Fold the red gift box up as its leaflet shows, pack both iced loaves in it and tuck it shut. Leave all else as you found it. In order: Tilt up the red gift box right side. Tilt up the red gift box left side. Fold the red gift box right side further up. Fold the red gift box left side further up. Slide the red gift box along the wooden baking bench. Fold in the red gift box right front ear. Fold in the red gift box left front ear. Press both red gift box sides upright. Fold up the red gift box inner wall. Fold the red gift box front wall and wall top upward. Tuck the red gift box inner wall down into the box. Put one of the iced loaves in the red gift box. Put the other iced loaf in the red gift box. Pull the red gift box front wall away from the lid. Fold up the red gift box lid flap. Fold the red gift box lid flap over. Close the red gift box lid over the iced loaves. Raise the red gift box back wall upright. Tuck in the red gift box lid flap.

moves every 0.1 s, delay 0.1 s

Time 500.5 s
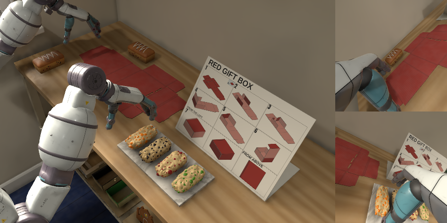C543 R469700458500600500592500540119t521487652i530630654m506630655e404717368 L406698584500600500408500460119t521513652i530370654m506370654e302716544

hold
R501494500e499497503 L501494500e495493506
R501483501501500499500e496489507 L501483500501500499500e487478514
R501471501501500498500e493479509 L501471501501500498500e482464518
R500468500e491474508 L499468502e479457519
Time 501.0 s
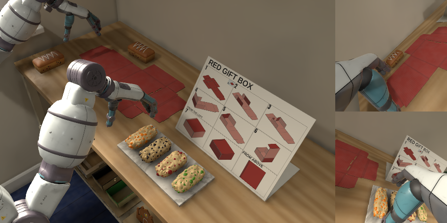C543 R470695458501600501592499540119t521487652i530630654m506630655e404715369 L408695582501600499408500461119t521514652i530370654m506370654e300712547

R497499499e503501498 L496500501500500499500e501504500 B500501501
R500476503502500495500
R499483503
hold
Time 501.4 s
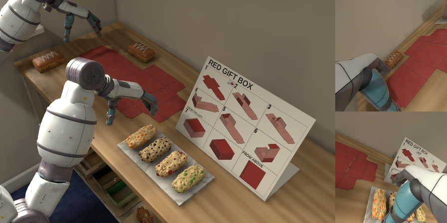C543 R469694458502600501592498540119t521487652i530630654m506630654e404714370 L407694582501600499408501461119t521514652i530370654m506370654e300712546

R500501501
R499495501 L499496502e498495504
R500485501500500499500e498491505 L500486502501500499500e490481513
R501474501501500498500e494481508 L500472504e483464520
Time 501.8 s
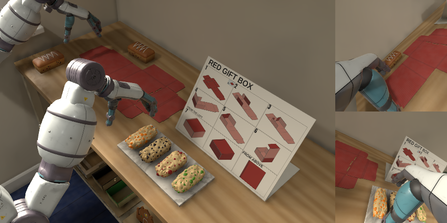C543 R470695458501600501592499540119t521487652i530630654m506630654e404715370 L408695581501600498408500461119t521514652i530370654m506370654e300712546

R499498501500500500500e502499498 L499502500500500500500
hold
R501487502
hold
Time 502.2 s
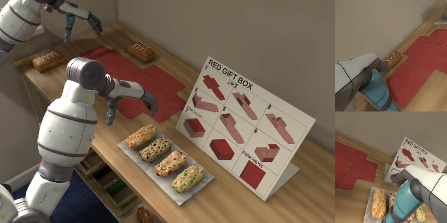C543 R470694458501600501592499540119t521487652i530630654m506630654e404714370 L408695581501600498408501461119t521514652i530370654m506370654e300712546

hold
B500499501
B502496504
B504492509
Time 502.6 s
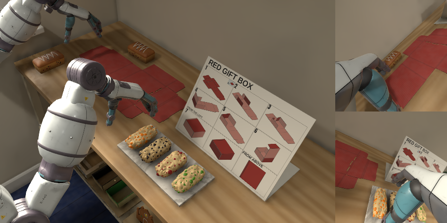C543 R470695458501600501592499540119t521487652i530630654m506630654e404714370 L408695581501600498408500461119t521514652i530370654m506370654e300712546

L499499500 B507487514
B510482519
B513477524
B516473529
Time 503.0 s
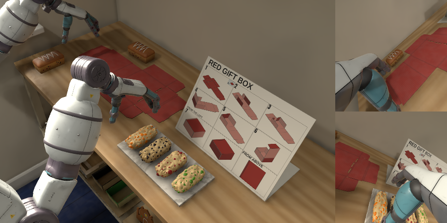C543 R473695461501600501590499544119t521487652i530630654m506630654e410714370 L405695582501600498410500457119t521514652i530370654m506370654e299712542

B518470533
B520468536
B521466539
B522464541
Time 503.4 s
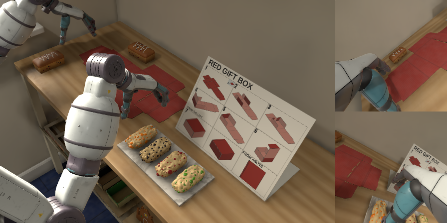C543 R481695469501600501585499553119t521487652i530630654m506630654e426714372 L402695582501600498414500448119t521514652i530370654m506370654e300712533

B523462542
B523462542
B523462542
B522463542
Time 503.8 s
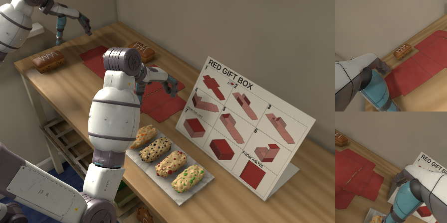C543 R490695479501600501578499563119t521487652i530630654m506630654e447714376 L397695582502600499421500438119t521514652i530370654m506370654e302712521

B522464540
B520466538
B519469535
B517472532
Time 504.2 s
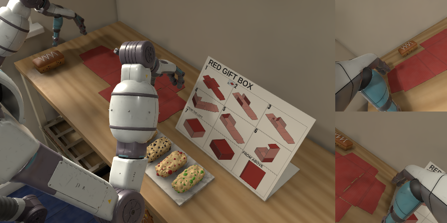C543 R496695490500600501570499571119t521487652i530630654m506630654e466714383 L393695581502600499429500430119t521514652i530370654m506370654e305712509

B514476527
B511480522
B509484517
B507489513
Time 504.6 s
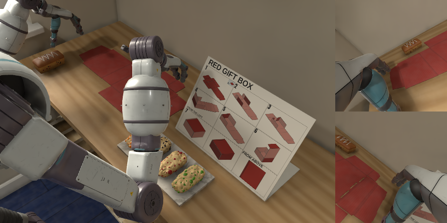C543 R500695497500600501565499576119t521487652i530630654m506630654e479714389 L390695581502600499435500424119t521514652i530370654m506370654e308712502

B504494507
hold
hold
hold
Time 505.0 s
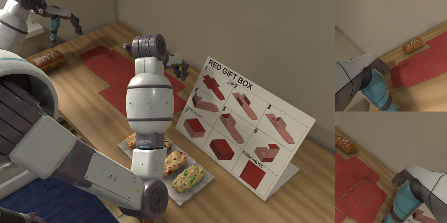C543 R501695499500600501563499577119t521487652i530630654m506630654e483714391 L390695581502600499436500423119t521514652i530370654m506370654e309712500

hold
hold
hold
hold
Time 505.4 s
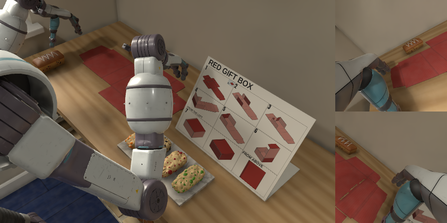C543 R501695499500600501563499577119t521487652i530630654m506630654e483714391 L389695581502600499436500423119t521514652i530370654m506370654e309712500

hold
R500499500 L500499500
R501491501501500499500e497495503 L501491501501500499500e490488504
R501478501e492485504 L501479501e479471508
R500468501501500499500e489475504 L500469501502500499500e474458509
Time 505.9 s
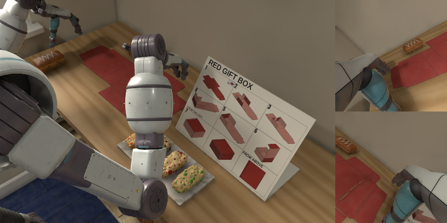C543 R501694499501600501563499577119t521487652i530630654m506630654e482714391 L390694581502600499436501423119t521514652i530370654m506370654e308711500

R499471500501500499500e487473501 L499471500e475457505
R500483499500500500500e485478496 L498483499499500500500e477462501
R500495499499500501500e485485495 L499494499e478469500
R499506499498500502500e487495497 L499506499498500501500e480480500
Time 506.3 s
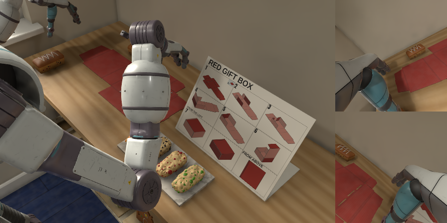C543 R501682500502600503563497577119t521487652i530630654m506630654e478704393 L390682581503600501436502423119t521514652i530370654m506370654e298693504

R499510499498500501500 L499510499e488492500
hold
hold
hold
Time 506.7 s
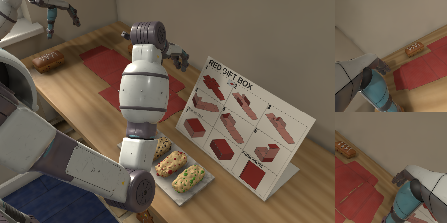C543 R501684499500600501563499577119t521487652i530630654m506630654e474703391 L389684581501600499436500423119t521514652i530370654m506370654e293688504

hold
Re517493492
Re532484484
Re539479480
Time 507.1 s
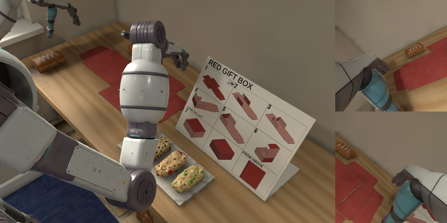C543 R500683499500600501563499578119t521487652i530630654m506630654e476702390 L389684581502600499436500423119t521514652i530370654m506370654e293688504

Re537476481
Re536475482
Re535473483
R499500500e534472484
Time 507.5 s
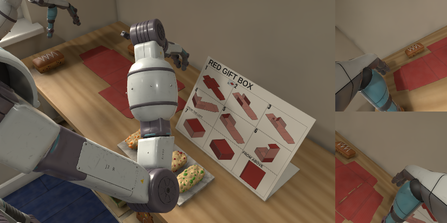C543 R501683499501600501563499577119t521487652i530630654m506630654e492692383 L389684581502600499436501423119t521514652i530370654m506370654e293688504

Re533470486
Re531469487
Re529468488
Re527467489
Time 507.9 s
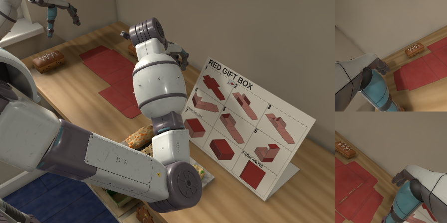C543 R501684499501600500563499577119t521487652i530630654m506630654e506680377 L389684581502600499436500423119t521514652i530370654m506370654e293688504

Re526466490
Re524465492
Re522465493
Re520465494
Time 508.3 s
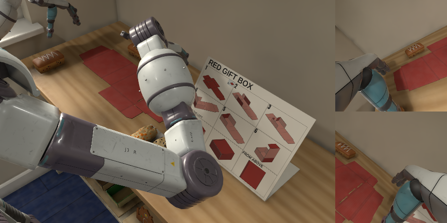C543 R501684499501600501563499577119t521487652i530630654m506630654e516666373 L389684581502600499436500423119t521514652i530370654m506370654e293688504

Re519466495
Re517466496
Re516466497
Re514465498 L500499500
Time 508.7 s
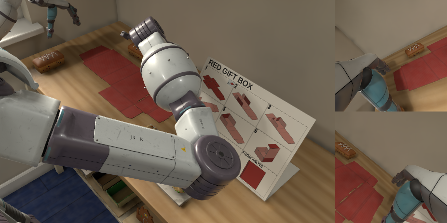C543 R501684499501600500563499577119t521487652i530630654m506630654e524652372 L389684581502600499436500423119t521514652i530370654m506370654e293688504

Re512470499
hold
hold
hold
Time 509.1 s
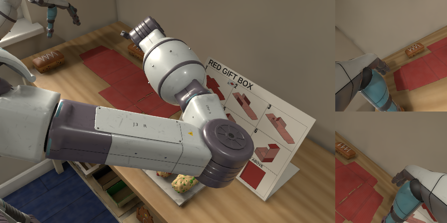C543 R501684499501600501563499577119t521487652i530630654m506630654e529640371 L389684581502600499436500423119t521514652i530370654m506370654e293688504

hold
hold
Lt499507497i501490496m500489498
Lt498515494i502491497m500483496
Li502491496m500483495
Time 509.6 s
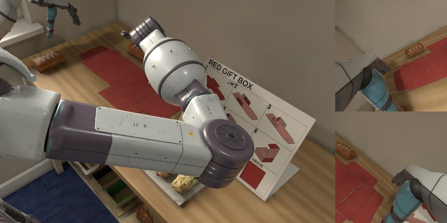C543 R501683499500600501563499577119t521487652i530630654m506630654e529641371 L389684581502600499436501423119t521515651i530368653m506367654e293688504

Li501490495m500488496
Li501489494m500492498
Lm500494499
Lm500495500
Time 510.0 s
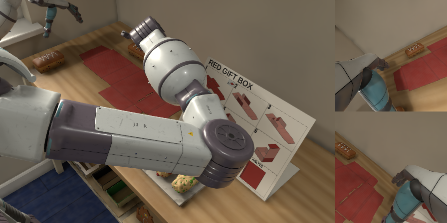C543 R501683499500600501563499577119t521487652i530630654m506630654e529641371 L389684581502600499436501423119t520527646i532355646m506349649e293688504

Lm500496499
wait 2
Rm500499500 Lm500499500
Ri497500500m500482500
Ri494500500m501443481
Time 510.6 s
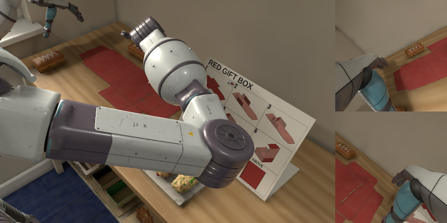C543 R501683499500600501563499577119t521486652i530630654m506630654e529641371 L389684581502600499436501423119t520528646i532351644m506342648e293688504

Ri493500499m502433457
Ri495500499m502449443
Rm502479458
hold
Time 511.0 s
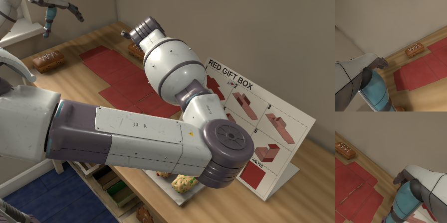C543 R501683499500600501563499577088t521486652i523629653m507560614e529641371 L389684581502600499436501423119t520528646i532351644m506342648e293688504

Rm500499494
hold
hold
hold
R499504513500501500500t500502500i499491502 L511503493501508500500
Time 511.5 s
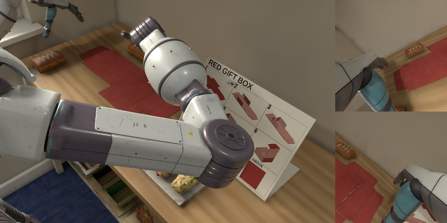C543 R501683499500600501563499577086t521486652i522629653m508555593e529641371 L389684581502600499436501423119t520528646i532351644m506342648e293688504

R498508527499502501500t500505501i499487502e496504528 L522507487502516501500
R498511535498502501500t500508501i500486501 L527509485502520501500
R499509536499502501500t500509501i500488500 L526509486502520500500
R497510534499502501500t500510500i500490500 L525508485502520500500
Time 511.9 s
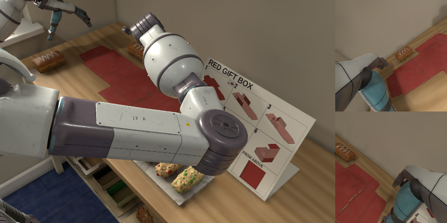C543 R500686510499600499565501576072t522493653i522615654m508555593e527642381 L398686576500600501421501439119t520528646i533351644m506342648e294688505

R497509532500502501500t500511500i500490498 L525507484503520500500
R497509532500502500500t500511500i501489492 L526506484503520500500
R498510532500503500500t500511500i502490487 L526508484502520500500
R497510533499503500500t500510497i501496492e489502532 L526508485502520500500
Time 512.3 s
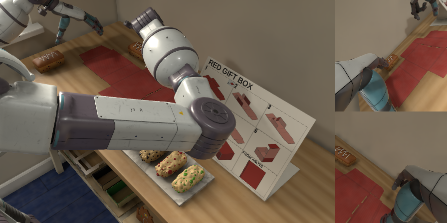C543 R499690523498600498567503574051t522506653i522600649m508555593e523645395 L408689569500600506407502464119t520528646i533351644m506342648e297687507

R497510533499502501500t501510490i501497492e488501531 L526509485502520500500
R497509534500502501500t502511483i501497494e487502531 L526508484502520500500
R498510533500502500500t502510493i500497500m500500499e486503530 L526507483502519500500
R498510532500502500500t499509501i501490495m500499496e485502530 L526508484502519500500
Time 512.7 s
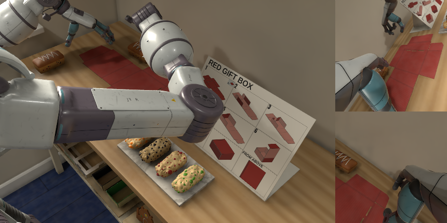C543 R498694538496600496570506571033t524521641i524594638m508555593e518646408 L419693563501600509400502493119t520528646i533351644m506342648e302686510

R498510532500502500500t499499499i500499498m500499500 L526507485502520500500
R498511532500502501500t500500497i500500501m500500501 L526507485502520500500
R497514531499502501500t501498492i499505500 L526508484502520501500e524501506
R497517529500502500500i500502499 L526509485503519501500
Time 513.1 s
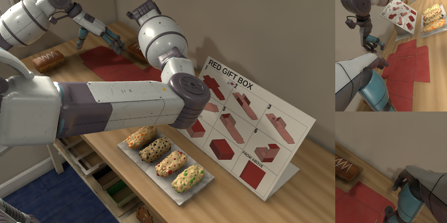C543 R497699551494600495572508569029t523524640i524592639m508554593e511647421 L430696556503599512402501521119t520528646i533351644m506342648e310686514

R498520527500502500500 L526509485503519500500
R499525522 L526512485502520500500
R499529516500501500500 L526516485502520500500
R499533509e488510507 L524526486502518501500
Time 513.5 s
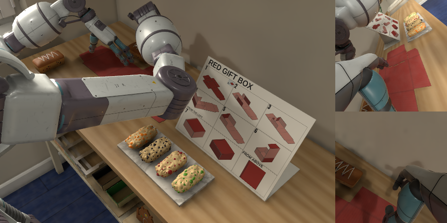C543 R496708561493600493573510567030t524523635i524593636m508555593e503649432 L441700550506599514413499549119t520528646i533351644m506342648e321686516

R500534504e491511502 L520537487502515501500
R501534501e492513499 L513547491501510500500
R501532499e493514498 L505551496
R500520499e496509498 L501534499
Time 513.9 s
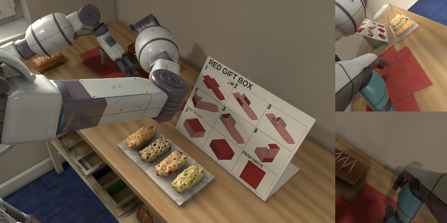C543 R496722563493600493574510567030t524523635i524593636m508555593e498653434 L448717546508599515423497564119t520528646i533351644m506342648e328688515

R499507500e499503499 L499512501
L500499501
R500501499
hold
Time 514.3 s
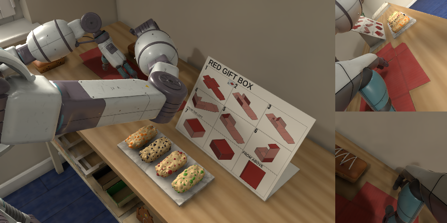C543 R496725563493600494574509567030t524523635i524593636m508555593e497655434 L448723546508598515423497564119t520528646i533351644m506342648e328690512

hold
L500499501
L500499501
hold
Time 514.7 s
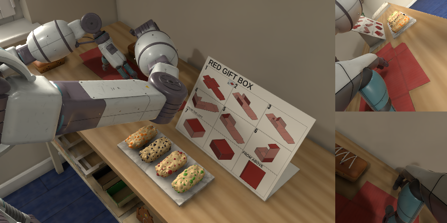C543 R496726563493600494574509567030t524523635i524593636m508555593e497656434 L449723546508598515423497564119t520528646i533351644m506342648e328690512

hold
hold
hold
R500510501 L499510501
R500519503501501500500 L499518503
